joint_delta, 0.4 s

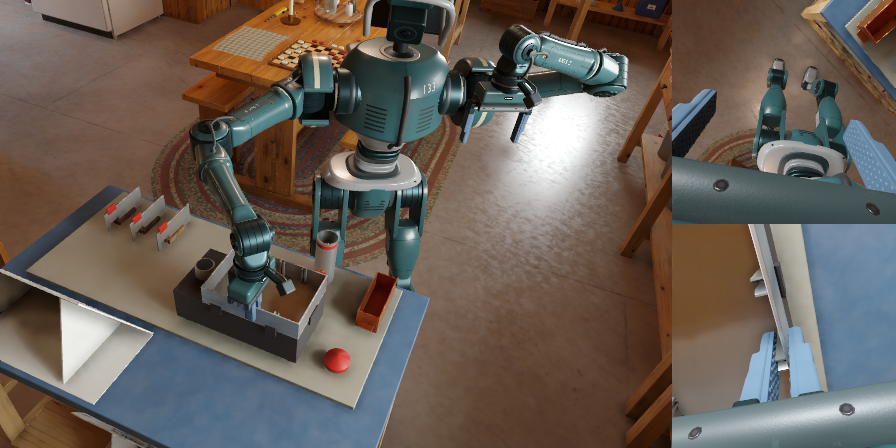R joints 84 51 -86 70 -93 87 139, 547 -379 141, 0 0 -100, 86 -50 0, 10. L joints 127 43 -84 114 129 -106 78, 317 149 418, 0 0 -100, 0 -100 0, 110. Torso joints 472. Base. Camera 1257 -388 1000, -74 17 -65, 14 99 9

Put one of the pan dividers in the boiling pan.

R500500500499500500499517 B500500500
